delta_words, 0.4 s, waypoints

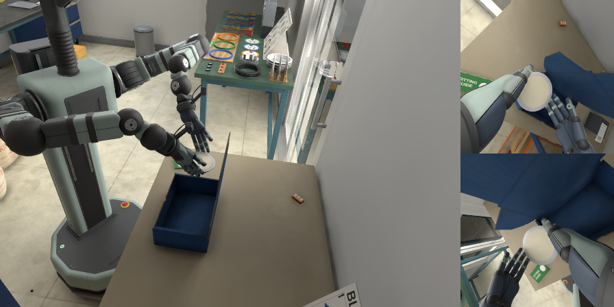R -60 604 773, 32 25 92, 33 88 -35, 25, tips 47 87 63, 22 121 81, 4 130 85, -15 121 83. L -58 605 800, 9 25 -97, -40 -88 -26, 25, tips 46 -87 62, 23 -120 81, 4 -129 85, -15 -122 81. Base. Camera 1628, 6 62 78, 100 -9 0

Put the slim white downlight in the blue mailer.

R left 8 up 1 near 72 tipaway 0 close 3t501500499i500499501m499496504r500500499 L left 8 up 1 near 76 tipnear 1 close 2t499500500i500500500m500504505r500501501 B500500500
